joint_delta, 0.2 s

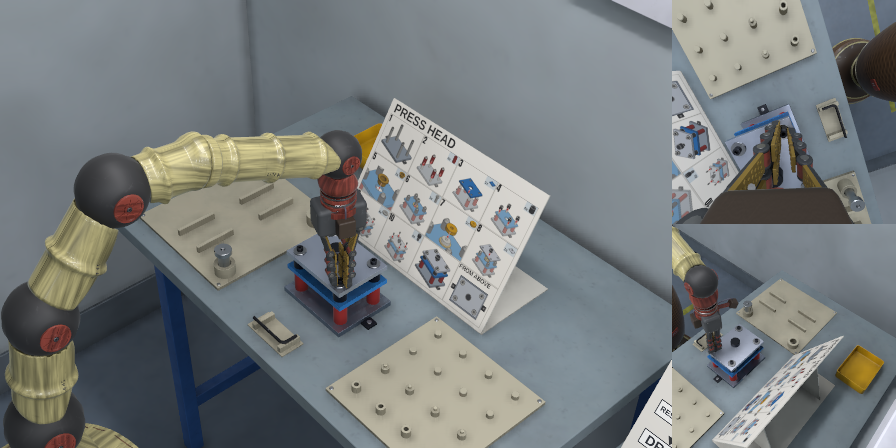R joints 16 10 20 82 0 69 105, 597 -166 126, 0 0 -100, -85 53 0, 10. Torso joints 49. Base. Camera -514 -1050 1470, 59 47 -65, 62 -79 -1

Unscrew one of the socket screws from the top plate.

R500501500498499501210497 B500500500
